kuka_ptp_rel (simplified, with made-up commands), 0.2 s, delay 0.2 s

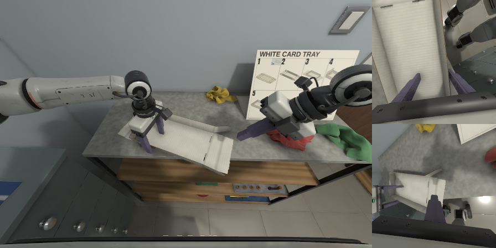R joints 122 71 -122 127 -75 54 73, 402 -188 1003, 20 45 -87, -35 -80 -50, 0. L joints 90 34 -97 102 -92 83 -43, 447 127 909, 1 0 -100, -93 37 -1, 89. Torso joints 386. Base. Head 0 49. Camera 147 0 1353, 66 0 -75, 0 -100 0

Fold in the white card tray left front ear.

R: PTP_REL {A1 0.13, A2 0.05, A3 0.06, A4 0.25, A5 -0.12, A6 0.08, A7 0.27}
L: PTP_REL {A1 -0.03, A2 0.04, A3 0.07, A4 -0.15, A5 0.08, A6 -0.07, A7 -0.18}
L: GRIP(76.0)
